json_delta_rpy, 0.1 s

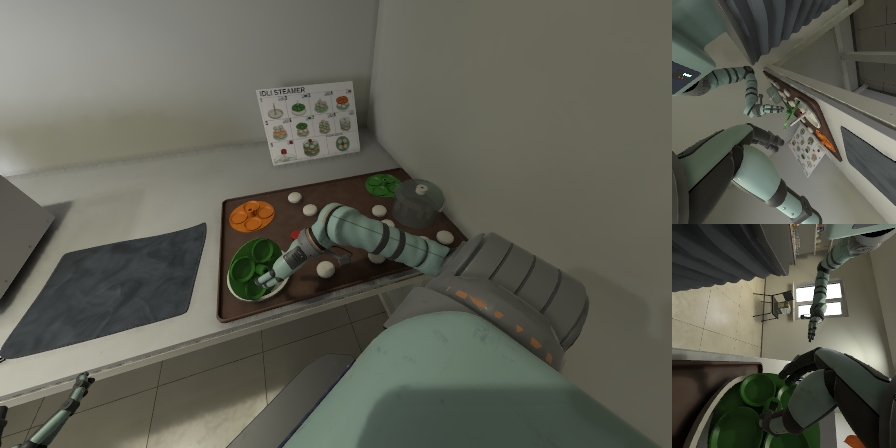R 344 -138 1092, 58 26 -77, -18 97 18, 48, tips 13 9 104, 18 69 105, 3 69 105. L 368 224 1141, 90 -38 -21, 39 92 0, 81, tips 13 10 103, 18 -89 104, 3 -90 105. Base. Head -44 47. Camera 52 -55 1550, 49 -47 -73, -69 -72 0

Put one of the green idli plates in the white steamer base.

{"right": {"position": {"x": 12.2, "y": 3.6, "z": -1.6}}, "left": {"position": {"x": -0.5, "y": -0.2, "z": 0.2}}}
